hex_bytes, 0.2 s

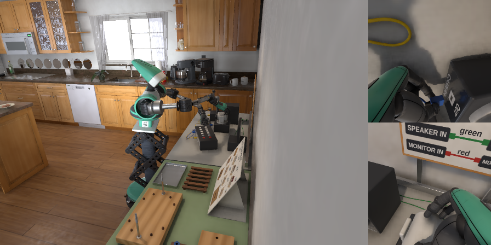R 328 712 1950, 14 86 48, 96 0 -27, 55, tips 16 6 124, 21 66 126, 4 86 125, -13 81 122, -28 63 109. L 215 854 1991, 39 6 -92, 7 -100 -3, 0, tips 17 -35 124, 18 -56 125, 7 -45 63, -10 -43 56, -22 -41 51. Base. Camera 899, -1 38 92, 100 3 0

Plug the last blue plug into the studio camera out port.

8008008008008008007768008008008017CB8018008008008008008008017D680084380A82D8037F77F2FFF800800800800800800800800800800800800800800800800800800
